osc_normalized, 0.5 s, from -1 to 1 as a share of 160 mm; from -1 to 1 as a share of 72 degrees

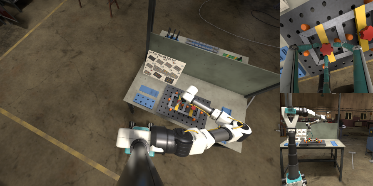R 400 -372 931, 0 0 -100, -94 -34 0, 54, tips 0 -34 199, 29 17 199, -29 16 199. Base. Camera 28 -6 2043, 36 4 -93, 11 -99 -1

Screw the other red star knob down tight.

[0.000, 0.000, 0.000, 0.001, 0.001, 0.006, 0.54, 0.000, 0.034, -0.001, -0.039, -0.025, -0.001, 0.039, -0.018, -0.002, 0.000, 0.000, 0.000]
